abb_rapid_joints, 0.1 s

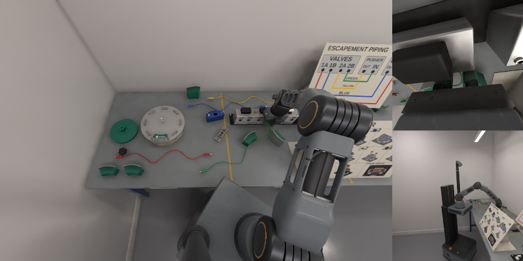R joints -15 51 83 0 46 -21, 574 140 56, 0 0 -100, 58 -82 -1, 24. Torso joints 573. Base. Head 35 60. Camera -5 205 734, 41 29 -87, 57 -82 0
MoveAbsJ [-15.1,51.4,83.0,0.5,45.7,-20.6], vmax, fine, tool0;
g_MoveTo 24.2;
Set_torso [572.9];
Set_base [0.0,0.0,0.0];
Set_head [35.1,60.0];

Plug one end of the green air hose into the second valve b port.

MoveAbsJ [-15.1,51.5,82.9,0.5,45.8,-20.5], vmax, fine, tool0;
g_MoveTo 26.4;
